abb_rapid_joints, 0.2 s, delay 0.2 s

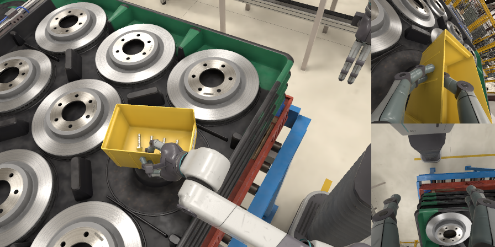R joints 148 7 -86 70 145 -115 -11, 338 41 1673, 0 0 -100, 0 100 0, 126, tips 0 -75 146, 12 74 147, -12 74 147. L joints -40 123 55 56 -71 55 -49, 700 545 1600, 84 4 -55, 42 -69 59, 1, tips 0 7 144, 12 -5 145, -12 -18 146. Torso joints 466. Camera 341 739 2317, 38 -39 -84, -83 -54 -12
T_ROB_R: MoveAbsJ [148.2,6.7,-85.6,69.5,145.1,-115.1,-11.4], vmax, fine, tool0;
T_ROB_R: g_MoveTo 126.1;
T_ROB_R: Set_thumb [0.0,-74.9,145.6];
T_ROB_R: Set_index [11.5,73.6,146.7];
T_ROB_R: Set_middle [-11.5,73.6,146.7];
T_ROB_L: MoveAbsJ [-39.9,122.8,55.2,56.1,-70.6,54.7,-49.5], vmax, fine, tool0;
T_ROB_L: g_MoveTo 1.3;
T_ROB_L: Set_thumb [0.0,6.7,144.5];
T_ROB_L: Set_index [11.5,-5.0,145.4];
T_ROB_L: Set_middle [-11.5,-18.5,146.4];
Set_torso [466.3];

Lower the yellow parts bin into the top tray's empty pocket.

T_ROB_R: MoveAbsJ [148.3,6.8,-85.5,69.6,145.1,-115.2,-11.4], vmax, fine, tool0;
T_ROB_L: MoveAbsJ [-40.5,118.8,53.0,61.1,-72.1,50.5,-47.9], vmax, fine, tool0;
T_ROB_L: g_MoveTo 0.0;
T_ROB_L: Set_thumb [0.0,-13.4,132.3];
T_ROB_L: Set_index [11.5,8.3,138.7];
T_ROB_L: Set_middle [-11.5,1.9,138.0];
